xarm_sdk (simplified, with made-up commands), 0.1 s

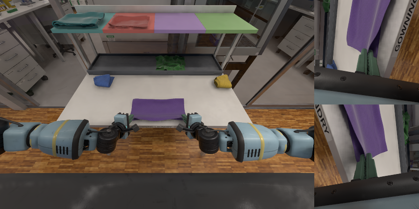R 497 -146 825, 82 21 -53, 54 -1 84, 2. L 497 139 824, 82 -22 -53, -55 1 -84, 2. Base. Head 0 52. Camera 172 0 1343, 62 0 -78, 0 -100 0
right.set_servo_cartesian([497.2, -146.0, 825.1, 122.1, -6.8, 100.0])
right.set_gripper_position(14)
left.set_servo_cartesian([497.2, 139.3, 823.6, -122.5, -6.3, -100.7])
left.set_gripper_position(14)
base.move(0.0, 0.0, 0.0)
head.move(-0.1, 51.5)

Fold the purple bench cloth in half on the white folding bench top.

right.set_servo_cartesian([496.2, -147.9, 826.1, 122.7, -6.4, 100.0])
right.set_gripper_position(0)
left.set_servo_cartesian([497.2, 141.7, 824.4, -122.5, -6.3, -100.7])
left.set_gripper_position(0)
head.move(0.0, 51.4)
